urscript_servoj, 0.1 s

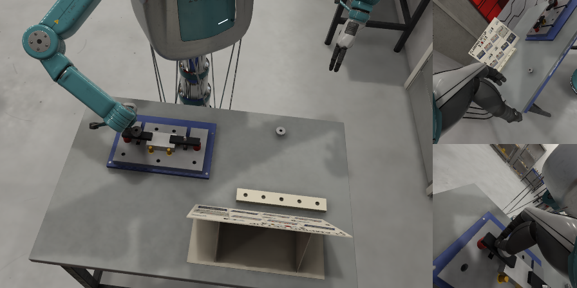R joints 33 64 -65 96 95 -85 -126, 241 -347 107, 0 0 -100, -87 49 0, 0, tips 18 33 124, 18 44 123, 7 45 63. L joints 19 86 -35 111 102 -43 -39, 374 369 259, 1 1 -100, -63 77 0, 83, tips 15 2 125, 21 -95 126, 4 -96 125. Torso joints 518. Base. Camera 1033 -456 1180, -47 27 -84, 44 90 4
servoj([0.5806, 1.1132, -1.1424, 1.6823, 1.6502, -1.4806, -2.1922]) # right
rq_move(255) # right
set_thumb([0.018, 0.033, 0.124]) # right
set_index([0.018, 0.044, 0.123]) # right
set_middle([0.007, 0.045, 0.063]) # right
servoj([0.3296, 1.4993, -0.6126, 1.9310, 1.7877, -0.7584, -0.6828]) # left
rq_move(35) # left
set_thumb([0.015, 0.002, 0.125]) # left
set_index([0.021, -0.095, 0.126]) # left
set_middle([0.004, -0.096, 0.125]) # left
set_torso([0.518])
set_base([0.000, 0.000, 0.0000])

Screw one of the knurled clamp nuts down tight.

servoj([0.5806, 1.1133, -1.1425, 1.6817, 1.6501, -1.4811, -2.1951]) # right
set_thumb([0.016, 0.041, 0.121]) # right
set_index([0.019, 0.041, 0.121]) # right
set_middle([0.007, 0.045, 0.064]) # right
servoj([0.3293, 1.4996, -0.6127, 1.9304, 1.7890, -0.7581, -0.6842]) # left
rq_move(36) # left
set_base([0.000, 0.000, 0.0003])
